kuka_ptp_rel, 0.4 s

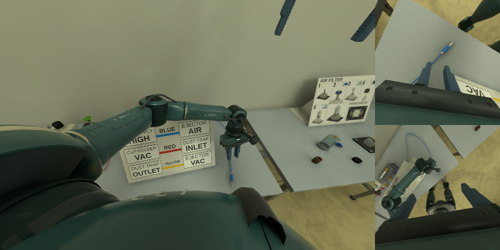R joints 147 8 -126 64 -31 100 -138, 451 -69 562, 0 0 -100, 0 -100 0, 110. L joints 71 9 -90 67 -87 76 -79, 459 -37 93, -23 -23 -95, -71 70 0, 30. Torso joints 494. Base. Head 24 46. Camera 103 33 603, 64 28 -72, 40 -92 0

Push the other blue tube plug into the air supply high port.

R: PTP_REL {A1 -0.02, A2 -0.11, A3 0.01, A4 -0.09, A5 0.02, A6 0.03, A7 0.03}
L: PTP_REL {A1 -3.21, A2 -8.93, A3 -2.75, A4 -9.71, A5 2.09, A6 7.26, A7 -27.21}
